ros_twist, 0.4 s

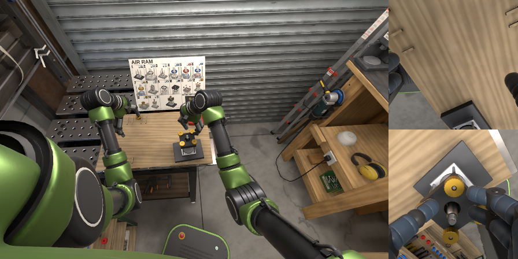R 531 169 186, 0 0 -100, -16 -99 0, 29, tips 0 -24 145, 12 22 146, -12 22 147. L 479 453 185, -1 0 -100, 99 -17 -1, 110, tips 0 64 145, 12 -63 147, -12 -63 147. Base. Camera 103 23 859, 53 16 -83, 29 -96 0

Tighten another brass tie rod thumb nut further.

right_twist: {linear: {x: -0.106, y: 0.034, z: 0.005}, angular: {x: 0.00, y: -0.01, z: 0.69}}
right_gripper: {position: 0.029}
right_thumb: {thumb_x: 0.000, thumb_y: 0.000, thumb_z: 0.000}
right_index: {index_x: 0.000, index_y: 0.000, index_z: 0.000}
right_middle: {middle_x: 0.000, middle_y: 0.000, middle_z: 0.000}
left_twist: {linear: {x: 0.000, y: 0.000, z: 0.000}, angular: {x: 0.00, y: 0.00, z: 0.00}}
left_gripper: {position: 0.110}
left_thumb: {thumb_x: 0.000, thumb_y: 0.000, thumb_z: 0.000}
left_index: {index_x: 0.000, index_y: 0.000, index_z: 0.000}
left_middle: {middle_x: 0.000, middle_y: 0.000, middle_z: 0.000}
cmd_vel: {linear: {x: 0.000, y: 0.000}, angular: {z: 0.000}}
